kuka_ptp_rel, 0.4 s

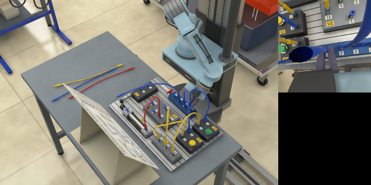R joints -25 40 48 118 -111 71 110, 401 389 77, 65 2 -76, 4 -100 0, 8. Torso joints 456. Base. Camera 1201 1160 1398, -37 -56 -74, -80 60 -5

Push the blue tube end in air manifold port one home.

PTP_REL {A1 -0.50, A2 1.19, A3 -0.83, A4 0.08, A5 -1.37, A6 -0.06, A7 1.29}
GRIP(0.0)
